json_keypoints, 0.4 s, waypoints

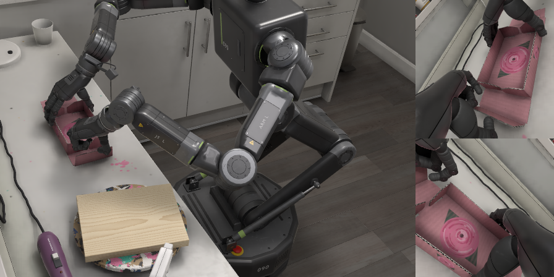R 578 -60 790, 1 0 -100, 98 19 1, 96, tips 14 -15 121, 20 110 120, 3 108 124, -13 106 122, -28 103 103. L 573 111 796, 3 -3 -100, -76 65 -4, 28, tips 16 -17 107, 16 -77 108, 7 -43 75, -10 -40 66, -21 -39 60. Base. Camera 847 1211 1775, -39 -67 -63, -90 42 10
{"right": {"points": [577.2, -60.2, 909.9, 521.2, -71.5, 789.4, 635.0, -48.9, 790.3], "thumb": [13.9, -14.8, 121.1], "index": [20.0, 110.5, 120.4], "middle": [3.1, 107.9, 124.2], "ring": [-13.0, 106.0, 121.8], "little": [-28.3, 102.9, 103.1]}, "left": {"points": [569.2, 114.2, 916.4, 554.8, 126.6, 795.4, 591.5, 95.1, 797.5], "thumb": [16.2, -16.8, 106.5], "index": [16.2, -77.0, 107.5], "middle": [6.6, -43.3, 74.6], "ring": [-10.2, -40.2, 66.2], "little": [-21.4, -39.2, 59.9]}, "base": [0.0, 0.0, 0.000]}

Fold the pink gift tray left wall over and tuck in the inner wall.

{"right": {"points": [576.1, -56.8, 906.6, 520.2, -68.0, 786.4, 633.1, -45.7, 786.9], "thumb": [16.5, -2.4, 124.2], "index": [20.9, 98.0, 124.2], "middle": [4.3, 100.6, 125.3], "ring": [-12.2, 100.7, 123.0], "little": [-28.8, 101.9, 104.1]}, "left": {"points": [569.0, 147.4, 916.3, 547.8, 145.8, 795.6, 590.9, 121.5, 798.6], "thumb": [16.7, -14.3, 106.0], "index": [16.1, -77.4, 108.0], "middle": [6.6, -43.3, 74.7], "ring": [-9.8, -40.2, 66.0], "little": [-21.1, -39.1, 60.1]}, "base": [0.0, 0.1, 0.000]}
